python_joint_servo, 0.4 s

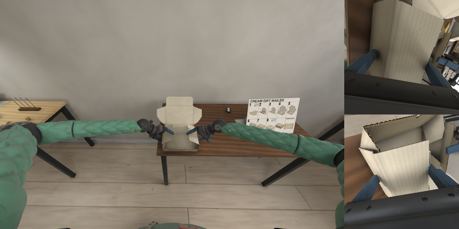R joints 53 57 -80 112 -92 39 45, 667 -158 90, 14 67 -73, 0 73 68, 110. L joints 67 47 -97 112 -102 31 64, 670 40 93, 14 -68 -72, -1 -73 68, 110. Torso joints 810. Base. Head 0 41. Camera 146 -1 777, 75 0 -67, 0 -100 0
right.servo_j([0.926, 1.003, -1.402, 1.954, -1.610, 0.674, 0.787])
right.gripper.move(0.110)
left.servo_j([1.166, 0.823, -1.699, 1.949, -1.787, 0.540, 1.110])
left.gripper.move(0.110)
torso.move(0.810)
base.move(0.000, 0.000, 0.000)
head.move(0.000, 0.721)

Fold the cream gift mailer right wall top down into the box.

right.servo_j([0.924, 1.000, -1.404, 1.954, -1.611, 0.669, 0.788])
right.gripper.move(0.102)
left.servo_j([1.163, 0.820, -1.698, 1.946, -1.778, 0.537, 1.109])
left.gripper.move(0.102)
base.move(0.000, 0.000, -0.001)
